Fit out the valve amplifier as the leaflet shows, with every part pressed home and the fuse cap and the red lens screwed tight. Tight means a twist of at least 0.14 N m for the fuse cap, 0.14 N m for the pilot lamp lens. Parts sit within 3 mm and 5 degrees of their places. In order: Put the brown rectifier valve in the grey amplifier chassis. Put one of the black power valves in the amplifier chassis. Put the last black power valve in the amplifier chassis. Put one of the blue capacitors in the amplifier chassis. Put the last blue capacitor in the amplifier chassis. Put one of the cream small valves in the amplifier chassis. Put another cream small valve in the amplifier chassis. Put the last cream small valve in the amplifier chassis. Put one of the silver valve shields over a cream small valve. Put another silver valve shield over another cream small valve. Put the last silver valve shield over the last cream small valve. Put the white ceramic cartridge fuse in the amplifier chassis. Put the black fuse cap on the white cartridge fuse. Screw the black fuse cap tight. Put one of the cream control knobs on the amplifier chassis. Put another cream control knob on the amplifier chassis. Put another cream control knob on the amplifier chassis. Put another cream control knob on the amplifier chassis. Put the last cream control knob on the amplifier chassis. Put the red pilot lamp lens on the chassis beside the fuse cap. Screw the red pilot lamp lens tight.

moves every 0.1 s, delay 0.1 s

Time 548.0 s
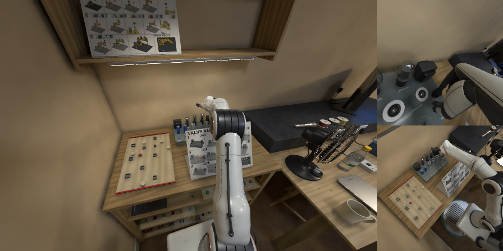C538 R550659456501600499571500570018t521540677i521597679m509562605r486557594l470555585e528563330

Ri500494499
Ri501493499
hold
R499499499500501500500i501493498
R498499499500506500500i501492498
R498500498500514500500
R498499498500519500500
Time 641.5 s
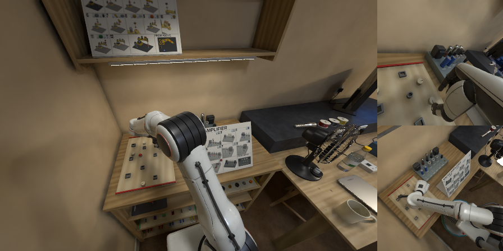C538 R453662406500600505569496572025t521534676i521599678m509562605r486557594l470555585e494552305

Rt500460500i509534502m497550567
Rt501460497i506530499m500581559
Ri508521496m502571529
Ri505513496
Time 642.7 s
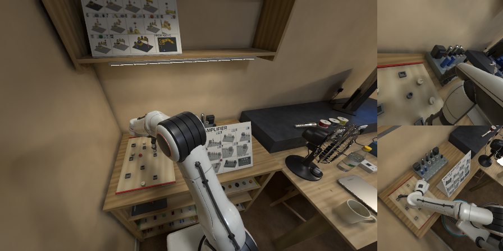C538 R453663406500600505569496572115t522500677i533635679m509637678r486557594l470555585e494553306

Rt500514500i501489500m500488500
Rt500512500i500488500m500488500
Rt500510500i500489500m500488500
Rt500510500i500489500m500488500
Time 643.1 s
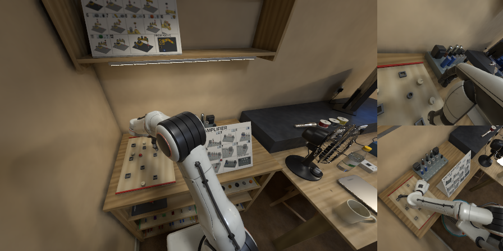C538 R453663406500600505569496572087t521514677i534625678m509621678r486557594l470555585e494553306

Rt500509500i500488500m500488500
Rt500508500i500488500m500488500
Rt500508500i500488500m500488500
Rt500509500i500488500m500488500
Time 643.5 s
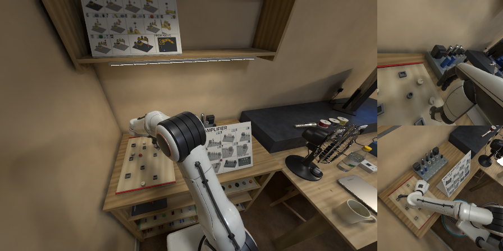C538 R453663406500600505569496572061t521526677i534610678m509606678r486557594l470555585e494553306

Rt500509500i500488500m500495500
Rt500508500i500494500m500496500
Rt500503500i500496500
Rt500499500m501500500
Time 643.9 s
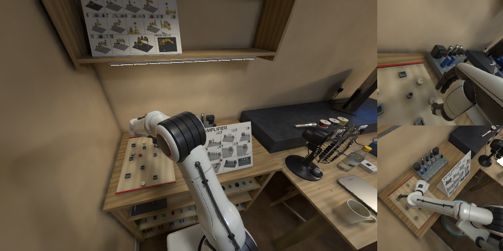C538 R453663406500600505569496572039t521536677i534596678m508596678r486557594l470555585e494553306

Rt500503499i500496499m500498499r500500498l500500499
R502500499t500502500i500499500m500499500r499500500l501500500
R502501499t500504500i500498500r500500499l500500499
R501502500t501506499i499497500m500497500r500501496l501501497
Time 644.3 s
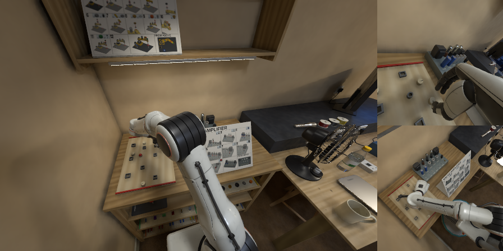C538 R453663406500600505569496572033t521539676i534593678m509594677r486557593l470555584e494553306

R501503500t500499500i500501500m500501500r500500501l500501500
R501504499t500498500i500502500m500501500l500500501
R501504499r500500503
R501503499r500500501
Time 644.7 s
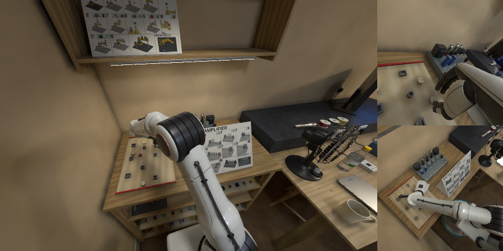C538 R453665406500600505569496572033t521539676i534594678m509594678r486557594l470556584e493553306

R501503499
hold
R501501499
hold
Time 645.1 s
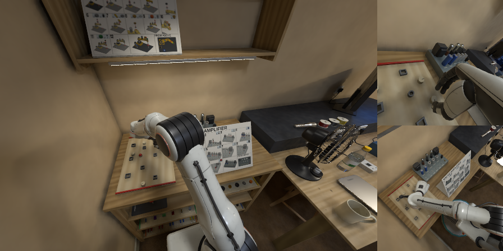C538 R453666406500600505569496572034t521539676i534594678m509594678r486557594l469555584e493554307

hold
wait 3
R501501500
R501503500
R501507499
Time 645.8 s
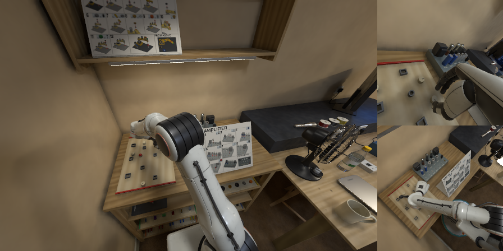C538 R453667406500600505569496572034t521539676i534594678m509594678r486557594l469555584e493554307

R501510499
R501511499
R502510499
R502507499
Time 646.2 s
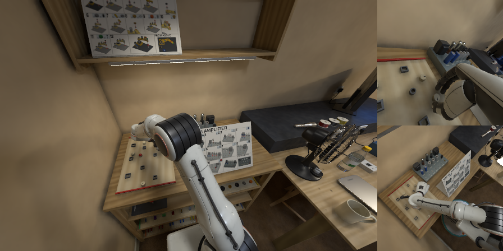C538 R453672406501600504569496572034t521539676i534594678m509594678r486557594l469555584e492555308

R501505500
hold
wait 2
Rt500504500i500495500m500496500
hold
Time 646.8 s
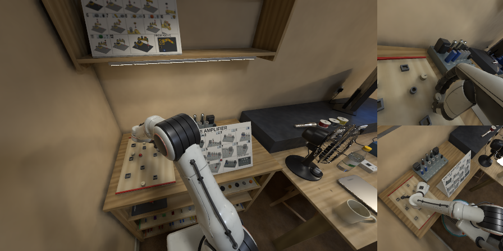C538 R453674406500600505569496572034t521539676i534594678m509594678r486557594l469555584e491556309

Ri500495500m500496500
Rt500503500i500495500m500495500
Rt500503500i500495500
Rt500503500i500495500m500495500
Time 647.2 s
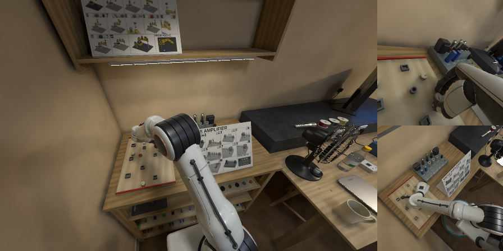C538 R453674406500600505569496572024t521543676i534588678m509589678r486557594l469555584e491556309

Rt500504500i500495500m500495500
Rt500499500i500499500m500495500
Rt500501500i500498500m500500499
Rt500506499i499497499m500499499r500500497l501500498
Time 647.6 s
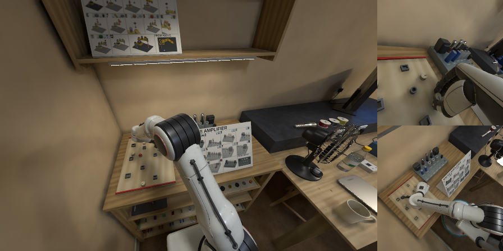C538 R453673406500600505569496572018t521544677i534583679m509584678r486557594l469555584e491556309

Rt500506499i499498499m500500499r500500496l501501496
Rt500506499i499497499m500498500r500500496
Rr500500496l500501496
Rr500500496l500501497
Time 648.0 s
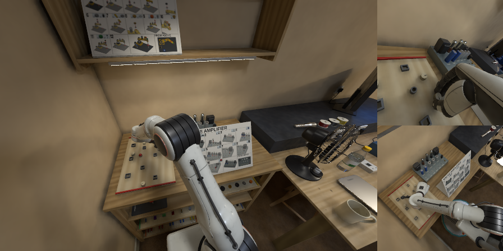C538 R453674406500600505569496572018t521545677i533583678m509584678r486557590l470556581e491556309

Ri500496499r500501496l500501497
Rt501512497i499493498m500494498
R501498499t502523493i498488496m499490495r500502498
R501497499t504533488i497484494m499485493r500501497l500500498
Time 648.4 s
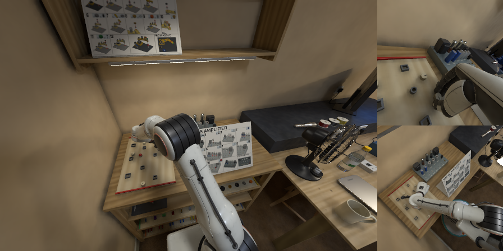C538 R453673406500600505569496572017t521545677i534583678m509584678r486558586l470557578e491556309

R501494500r500501496l500501497
R501492500i497483493m500485493
R502490499r499501497l500501497
R503486500i496483494r499502498
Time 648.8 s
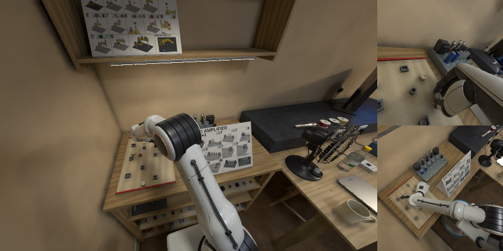C538 R453672406500600505569496572014t522547676i534582678m508583677r486559582l469558575e491555308

R505479502
R511475506500501500500
R522475510
R529477515
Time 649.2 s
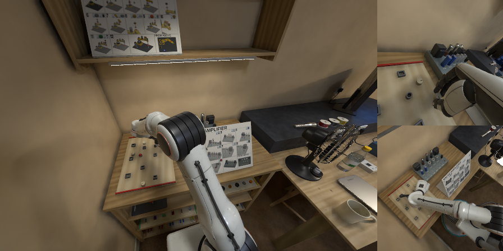C538 R455664408500600505569496572014t522547676i534582678m509583677r485561580l469559573e494553306

R533480516
R534484517501500500500
R537488518
R537492519
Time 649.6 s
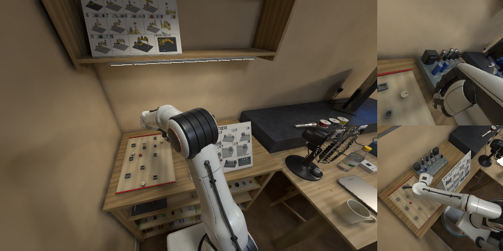C538 R468656415500600505569496572014t522547676i534582678m509583677r485561580l469559573e501549306

R537494520500500500500
R536495521501499500500
R536497520
R530503518
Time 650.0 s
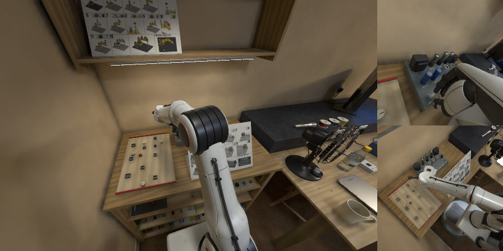C538 R484653424500600505569497573014t522547676i534582678m509583677r485561580l469559573e507549308

R521510515
R511513510
R504511504
R501507500
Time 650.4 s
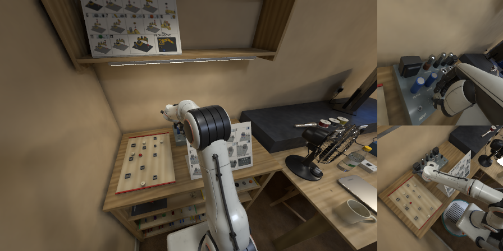C538 R493657430500600505569497573014t522547676i534582678m509583677r485561580l469559573e509551312

hold
hold
hold
hold
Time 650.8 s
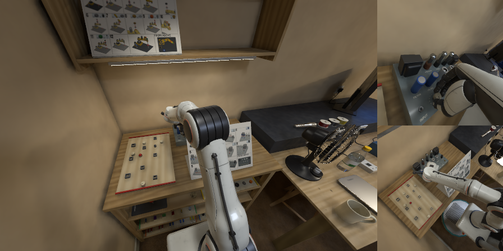C538 R494659431500600505569496573014t522547676i534582678m509583677r485561580l469559573e509551313

hold
R500500500
R500501500
hold
R500499500500499500500
hold
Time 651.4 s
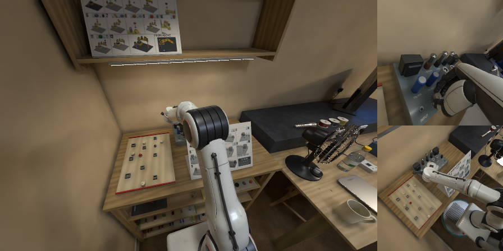C538 R493659431500600505569496572014t522547676i534582678m509583677r485561580l469559573e509551313

R501499499500500500500
R501499499
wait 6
R500500499
hold
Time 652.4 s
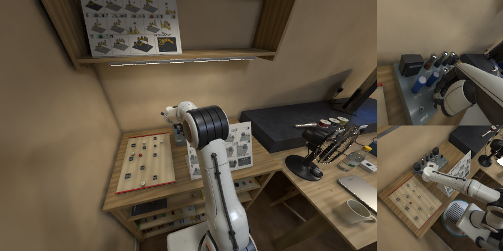C538 R493659431500600505568496573014t522547676i534582678m509583677r485561580l469559573e509551313

R501501499
R501501499
R501501499
R501501499
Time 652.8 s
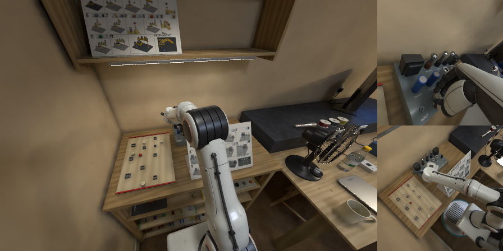C538 R493660431500600505568496573014t522547676i534582678m509583677r485561580l469559573e509552313

R501502499
hold
R501503499
hold
R501499499t505532488i496483493m499486494r500501499
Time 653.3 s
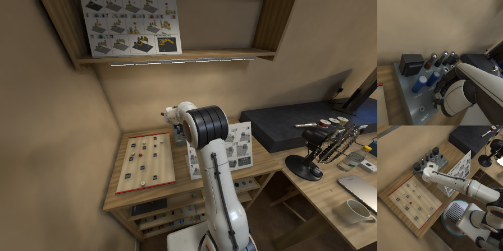C538 R492660432500600506568496573014t522547676i534582678m509583677r485561580l469559573e507552314

hold
hold
hold
hold
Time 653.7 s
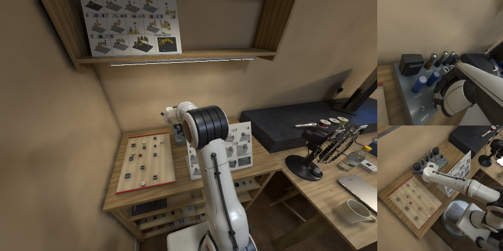C538 R493660431500600505568496573014t522547676i534582678m509583677r486561580l469559572e509552313

hold
hold
hold
R501500499
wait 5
R501500499
hold
R502500499
hold
Rt503532488
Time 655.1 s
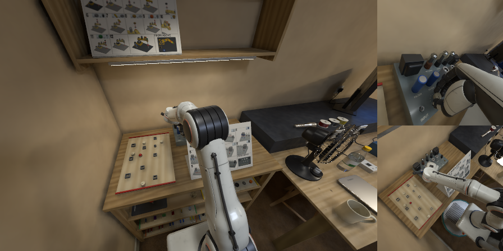C538 R493660431500600505568496573014t523547676i534582678m509582677r486561580l469559572e509551313

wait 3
R501500499
hold
hold
R500500500
hold
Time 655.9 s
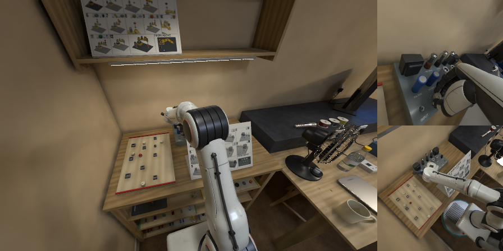C538 R493660431500600505568496573014t523547676i534582678m509582678r486561580l469559572e509551313

R500500499
hold
R501500498
hold
